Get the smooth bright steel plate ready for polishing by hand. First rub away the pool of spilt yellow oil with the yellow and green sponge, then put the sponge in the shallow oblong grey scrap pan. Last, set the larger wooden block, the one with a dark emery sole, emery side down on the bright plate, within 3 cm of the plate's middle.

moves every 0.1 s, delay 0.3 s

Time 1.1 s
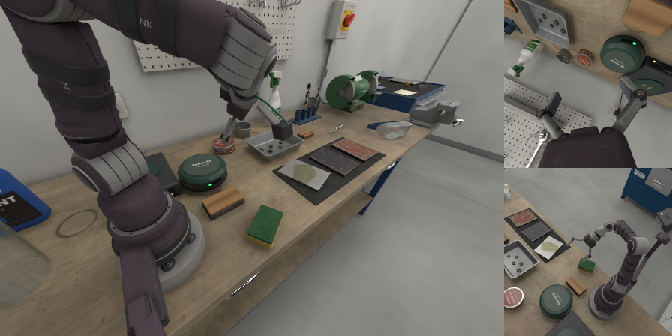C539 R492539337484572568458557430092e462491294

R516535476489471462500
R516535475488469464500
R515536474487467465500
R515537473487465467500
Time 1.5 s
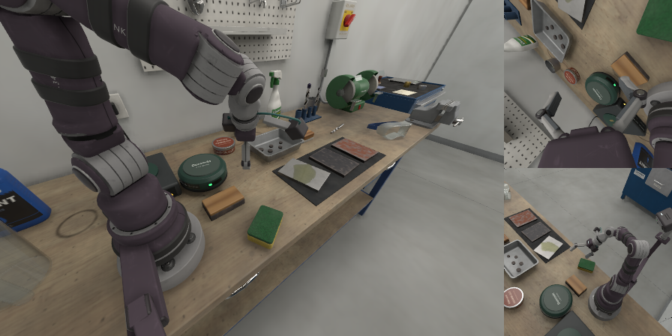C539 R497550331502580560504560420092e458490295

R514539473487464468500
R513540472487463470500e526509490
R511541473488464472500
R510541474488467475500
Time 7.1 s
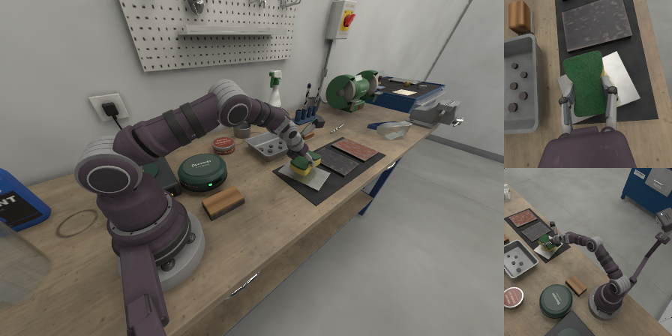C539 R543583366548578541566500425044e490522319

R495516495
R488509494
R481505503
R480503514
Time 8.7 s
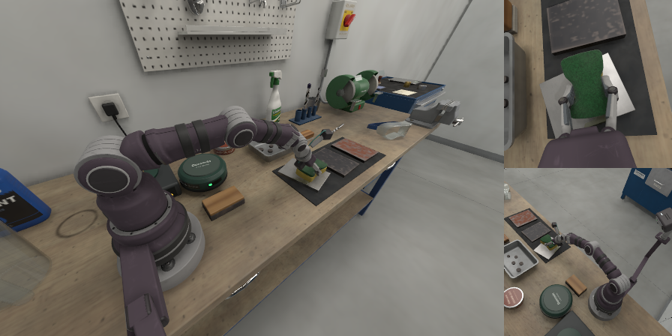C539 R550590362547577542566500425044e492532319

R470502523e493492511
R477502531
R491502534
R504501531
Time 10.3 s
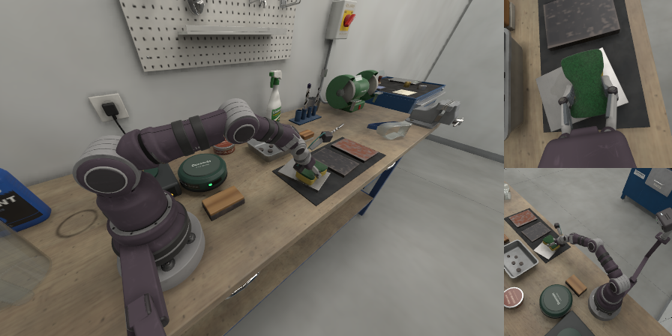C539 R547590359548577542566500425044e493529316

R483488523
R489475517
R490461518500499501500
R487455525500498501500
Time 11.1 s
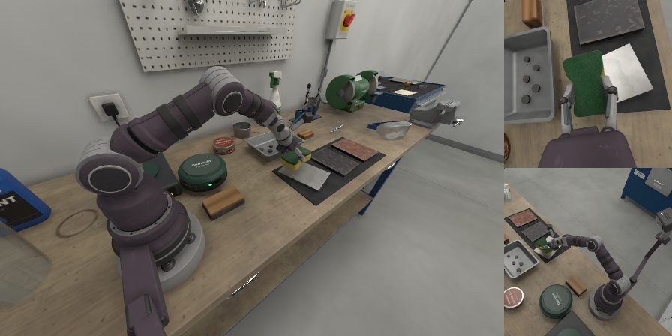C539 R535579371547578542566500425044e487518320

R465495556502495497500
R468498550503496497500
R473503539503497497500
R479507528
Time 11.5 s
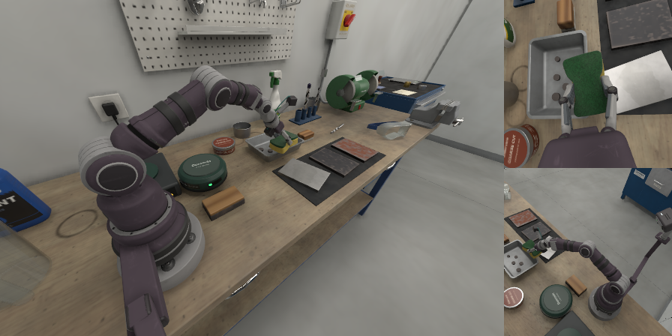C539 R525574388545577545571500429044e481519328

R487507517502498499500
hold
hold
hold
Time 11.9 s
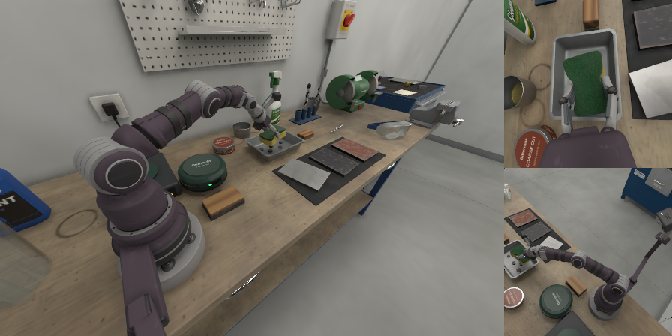C539 R517575400546575548573500431044e474526337

hold
hold
R502511498500503500500
R503521496500507500500
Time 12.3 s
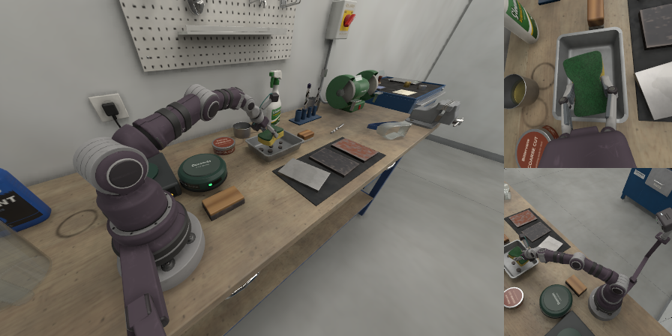C539 R516576401545574549573501432044e473528338

R504532495500508500500
R504535495499508499500
R503533497
R501527498
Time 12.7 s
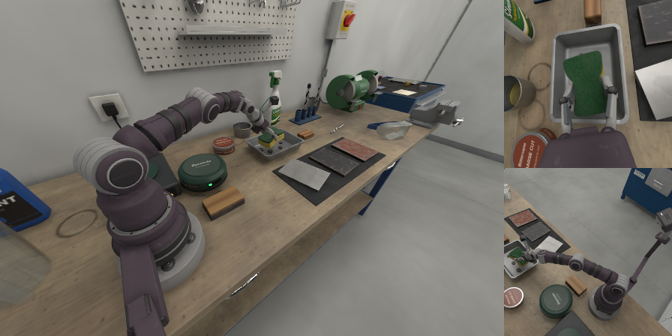C539 R516579400547574548571501429044e473529338

R500519499500501500500
R499511500500500500532
R500506500
R500504500
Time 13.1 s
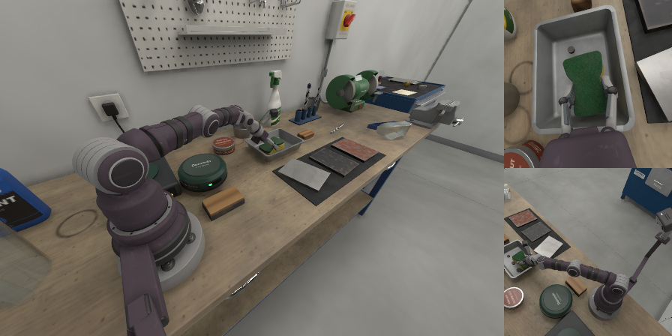C539 R517589399550574544567500426044e471540340

hold
hold
hold
hold
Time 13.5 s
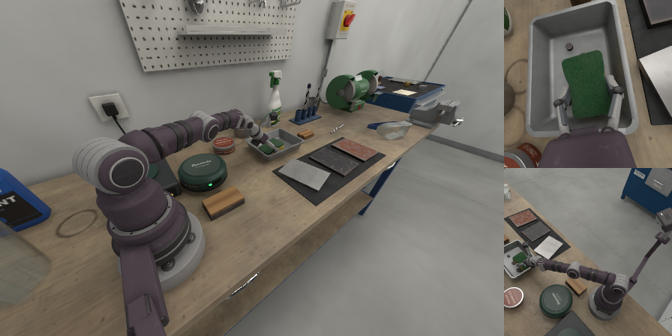C539 R517591399550574544567500426060e471542340

hold
hold
hold
R500489500
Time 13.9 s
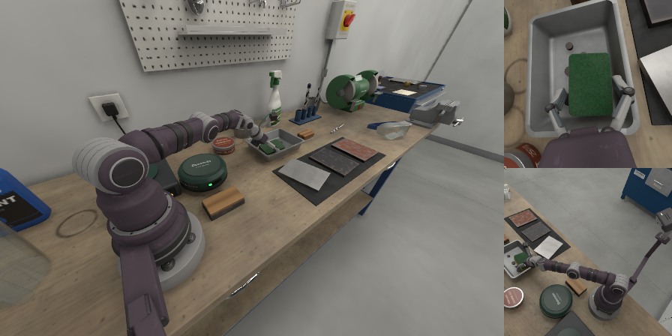C539 R517591399550574545567500426075e471542340

R500476499
R499460497500500501500
R497450492499500502500
R491448479497500506500
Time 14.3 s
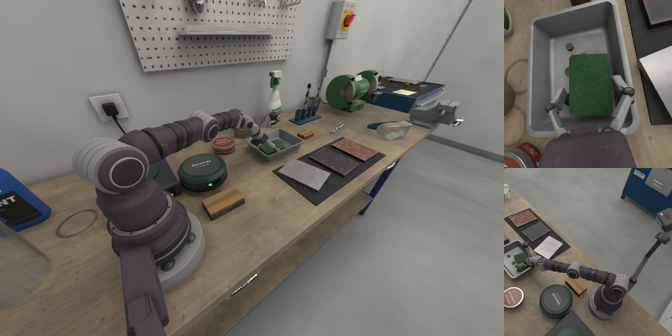C539 R517590399550574544567500426076e471542340

R485453464495501509500e513436469
R478465450493501513500
R473477441491501515500
R470488436489501517500
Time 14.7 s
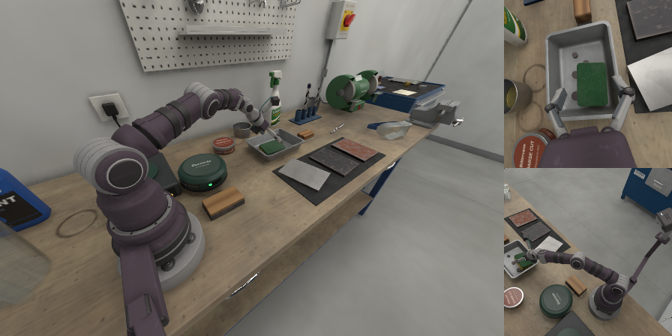C539 R516576396547577543567501425076e473527337

R468496434486501519500
R466500433483502523500
R464501434479502526500
R463501435476502529500
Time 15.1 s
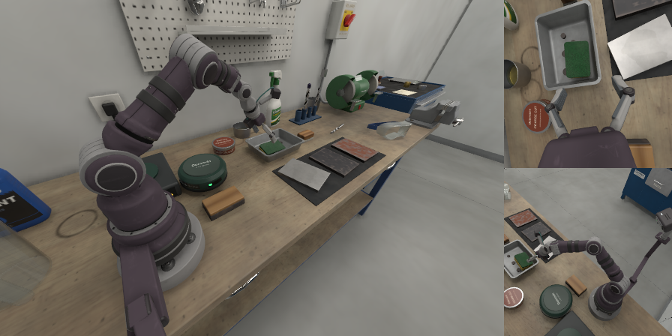C539 R507568376533588534565505424076e477506321

R462501436473502532500
R462501440471502534500
R463502443470502535500
R463506447470502536500
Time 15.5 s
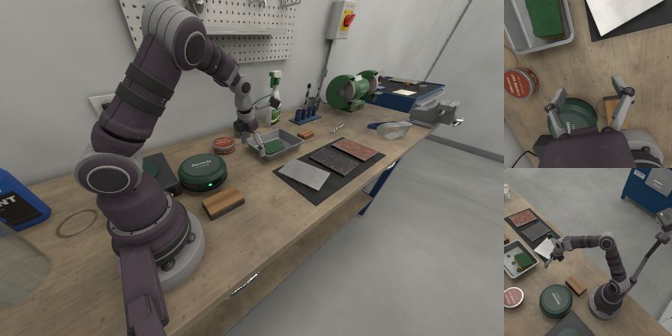C539 R498568359511598516563505422076e476501314

R464512450471502535500
R469522458475502530500
R475530467480502524500
R484533479487501516500
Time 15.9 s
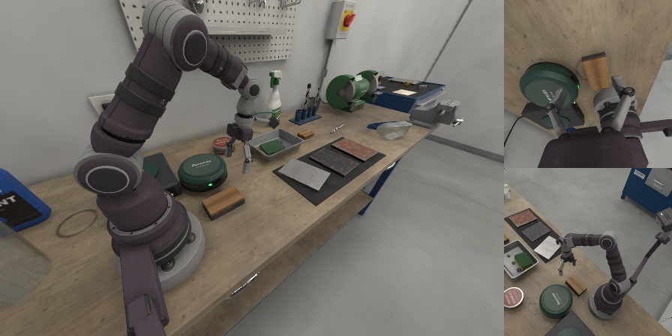C539 R487570341476596486560503420076e477501313

R490531488
R496522495497500504500
hold
hold
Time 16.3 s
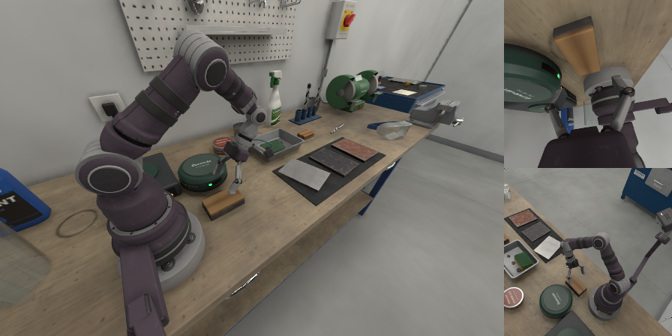C539 R480578331454583468558501419076e482508317

hold
hold
hold
R500508500
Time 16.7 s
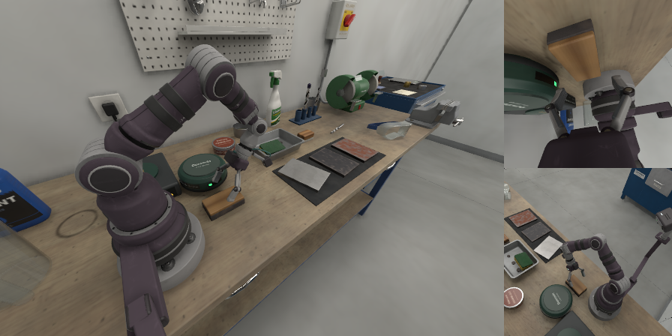C539 R479583330452581466558500419076e484512319

R500517501
R499525501
R500528501500499500500
R500525500
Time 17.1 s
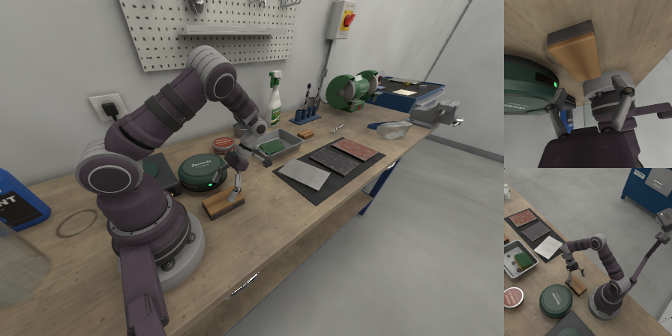C539 R479584330452581466558500419076e485513319

R500520500500500500474
R500514500
R500509500500500500500
hold
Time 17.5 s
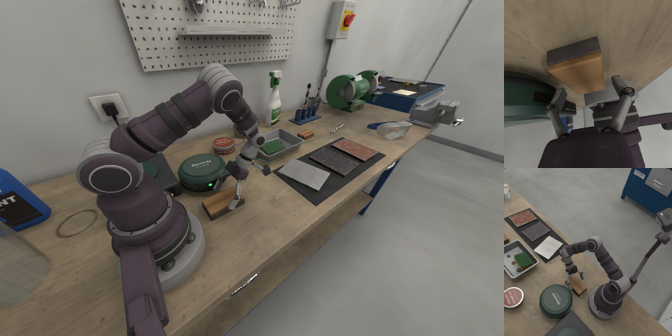C539 R479592331452581466559500419076e486517321

hold
hold
hold
hold
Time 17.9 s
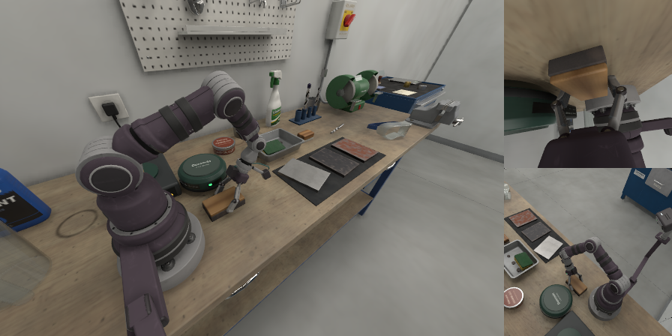C539 R479594331452581466559500419062e487520322

hold
R500490500
R500477500500500499500
R502459502500502498500
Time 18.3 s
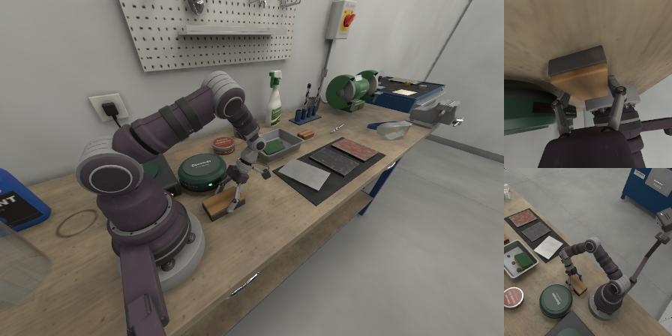C539 R479594331452581466559500419061e487520322

R504447504500506495500
R511446509500515488500
R517451513501524481500
R523463517502531476500
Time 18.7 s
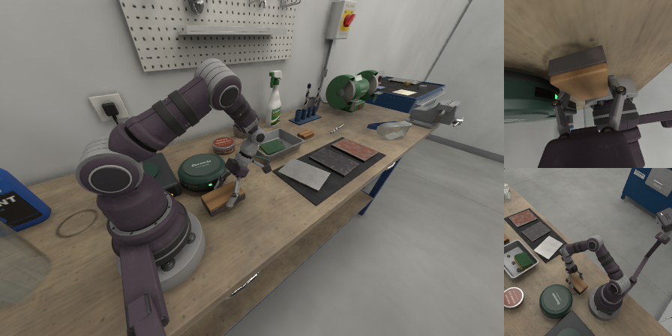C539 R479587331453582466558500419061e486516320

R526474519503535474500
R528484520504538475500
R528490520506539476500e502495483
R529495520508540477500
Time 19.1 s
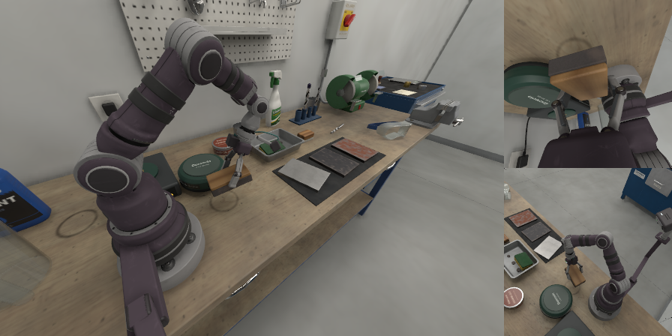C539 R486572336465592480531491405061e480504313

R530497520510540479500
R531498519511541481500
R531499519513542483500
R532499519514542485500
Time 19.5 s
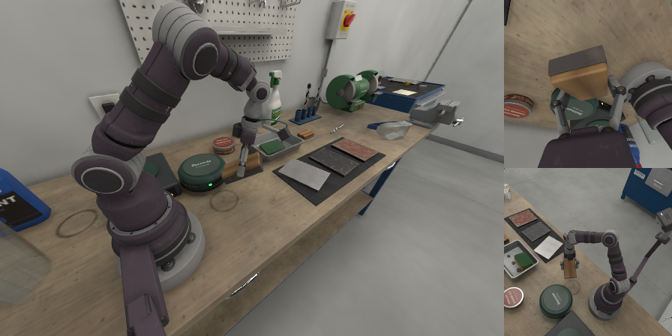C539 R493570341482598495494494400061e481503310

R533500519515543488500
R534500519516543491500
R534500518517543493500
R535499518518543495500
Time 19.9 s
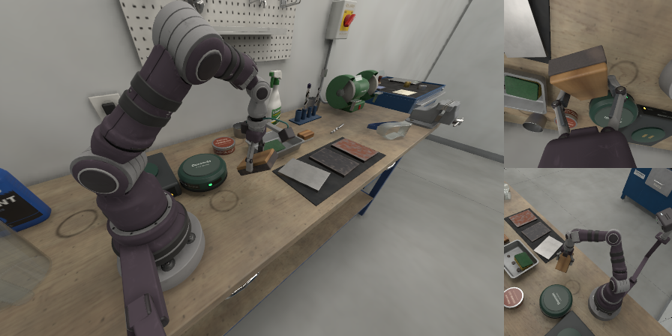C539 R503569347501599512452511413061e483503306

R536499517519543498500
R537499517520543501500
R538500516520542503500
R538500516520542506500
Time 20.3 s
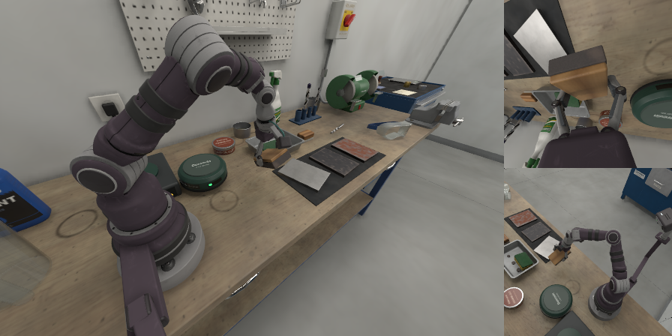C539 R513569353517595525420528447061e485506304

R539501516520541508500
R539503515520541510500
R540506514521540510500
R540512513521539511500
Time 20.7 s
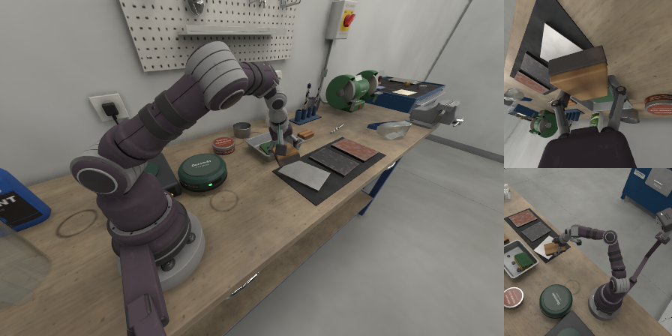C539 R524569358527590535405531493061e489511305

R539520512521537511500
R533529509518532510500
R526537507515525508500
R517537504509516505500
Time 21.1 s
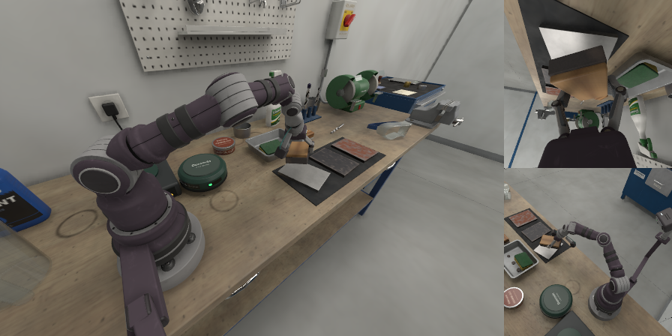C539 R538572363533584542411514543061e493521310

R509533502505509503500
R504523501
hold
hold
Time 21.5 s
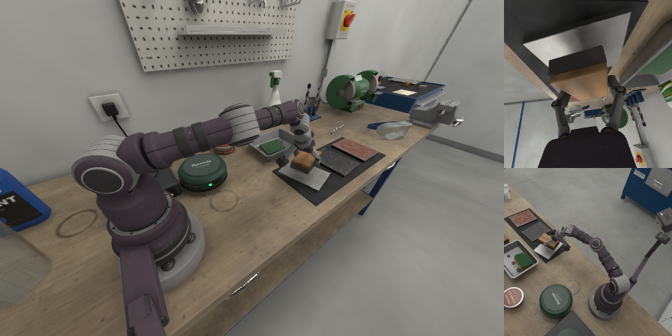C539 R545582365537581545422501563061e494531314

hold
hold
hold
R500507500
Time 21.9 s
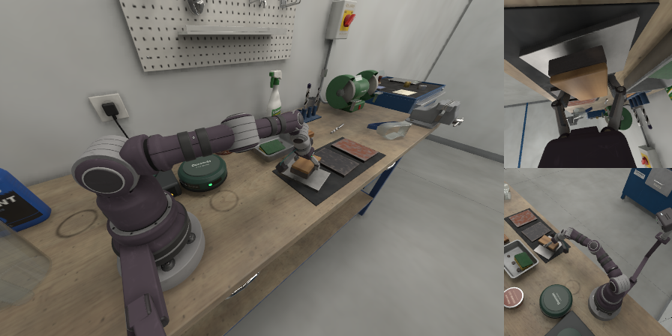C539 R545586365537581545423500564061e494533315

R500514500
R500516500
R500514500
hold
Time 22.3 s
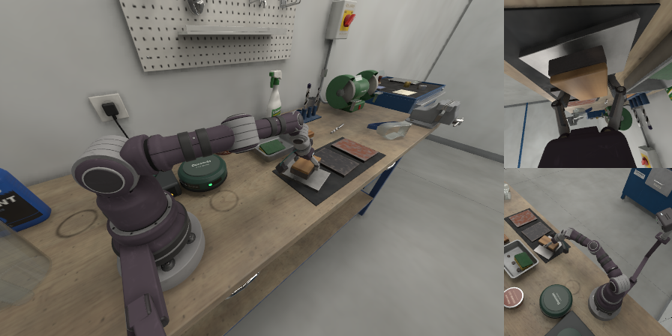C539 R545586365537581545423500564061e494534315

hold
hold
hold
R499502500500500500531
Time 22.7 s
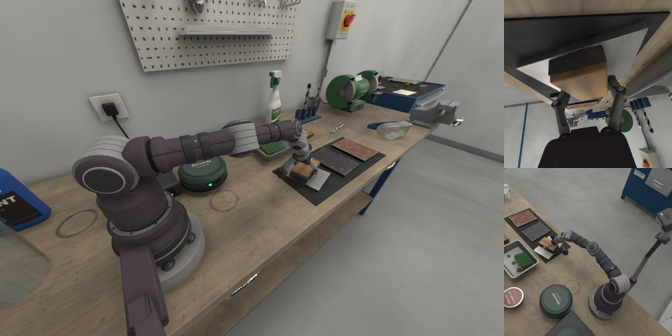C539 R545590365538581545423500564061e494536316

hold
R499501500
R500499500
R498492497
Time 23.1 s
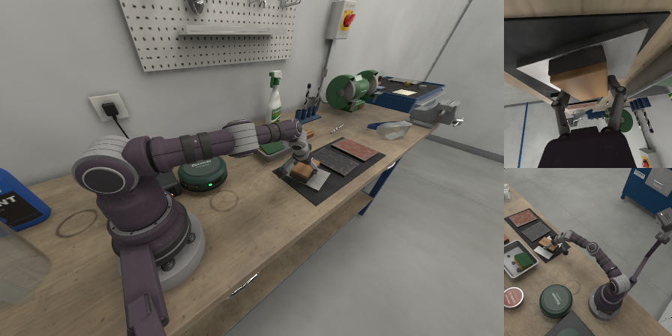C539 R545590365538581545423501564063e494536316

R495484493
R490473488
R487465484
R485460482
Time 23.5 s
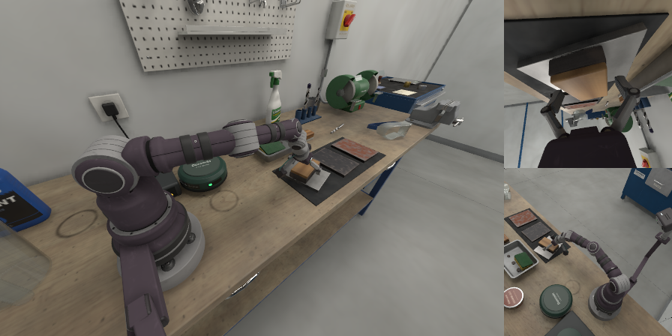C539 R545590364538581545423500564088e494536315

R485460482
R486464484
R489470487
R492480491
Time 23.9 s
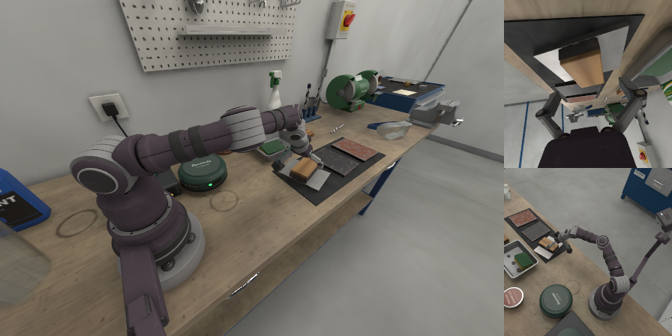C539 R541578359538581545423500564092e496525304

R496489495
hold
hold
hold
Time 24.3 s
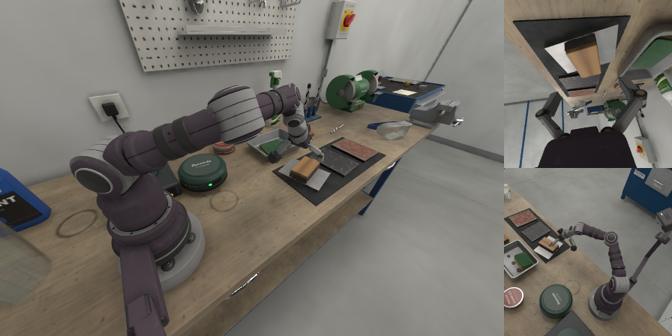C539 R538570356538581545423500564092e494520300

hold
hold
hold
hold
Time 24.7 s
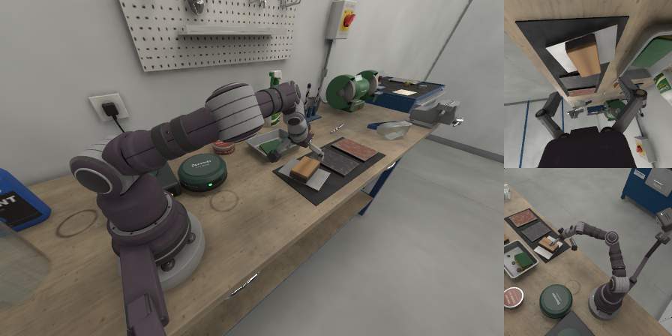C539 R538570356538581545423500564092e494519299

hold
hold
hold
hold
